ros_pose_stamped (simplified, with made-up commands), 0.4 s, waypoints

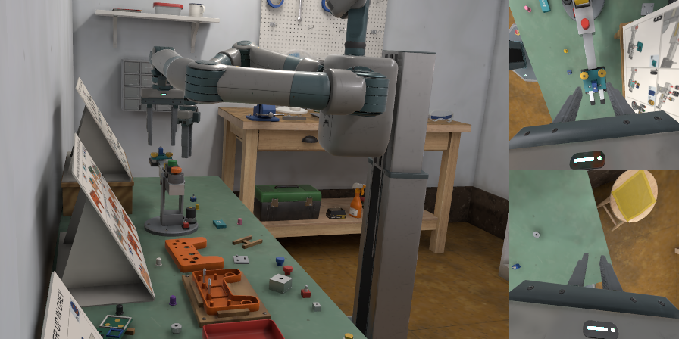R 570 -319 99, 0 0 -100, -23 -97 0, 29. L 638 -39 193, 0 0 -100, 98 21 0, 60. Base. Camera 491 1651 503, -9 -97 -22, -100 8 6
right_pose: {position: {x: 0.5699, y: -0.3194, z: 0.0986}, orientation: {x: -0.993, y: 0.118, z: 0.002, w: 0.001}}
right_gripper: {position: 0.0288}
left_pose: {position: {x: 0.6383, y: -0.0392, z: 0.1927}, orientation: {x: -0.629, y: -0.778, z: -0.001, w: 0.000}}
left_gripper: {position: 0.0600}
base: {forward: 0.0000, left: 0.0000, turn_left: 0.000}

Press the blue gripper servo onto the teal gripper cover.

right_pose: {position: {x: 0.5697, y: -0.3193, z: 0.0985}, orientation: {x: -0.993, y: 0.118, z: 0.001, w: 0.001}}
left_pose: {position: {x: 0.5551, y: -0.0569, z: 0.2177}, orientation: {x: -0.629, y: -0.777, z: -0.001, w: 0.000}}
